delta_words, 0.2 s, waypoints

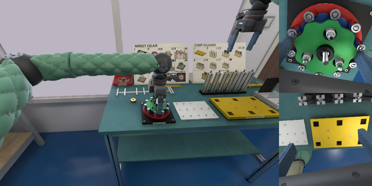R 493 126 595, 0 100 0, 97 0 23, 110. L 87 365 463, 0 100 0, 6 0 -100, 110. Base. Camera 424, 0 54 84, 100 0 0

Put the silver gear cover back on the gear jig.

R right 0 L up 4 B500500500
